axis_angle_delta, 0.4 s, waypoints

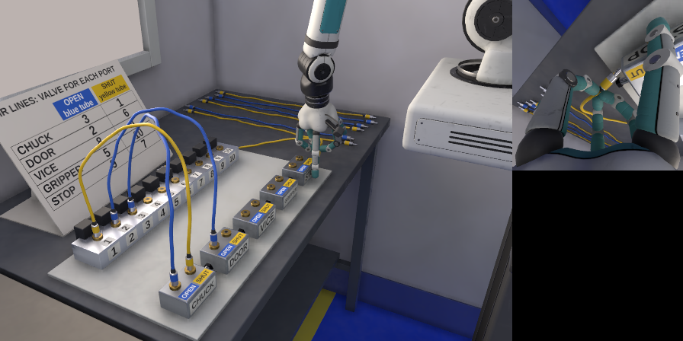R 432 -149 910, 0 -23 -97, 100 -3 1, 4, tips 0 -9 134, 97 -31 141, 6 8 134, -6 9 134, -96 -31 141. Base. Camera 54 900 1442, 42 -77 -47, -88 -47 -1

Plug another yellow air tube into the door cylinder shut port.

position: 0.5 1.4 1.9; rotation: 0.98 0.02 0.17 5.8; gripper: 0.0; thumb: 0.0 0.6 -0.5; index: -0.7 0.2 0.3; middle: -0.4 -0.5 -0.4; ring: 0.4 -0.6 -0.4; little: 0.5 0.1 0.3
base: 0.0 0.0 0.0
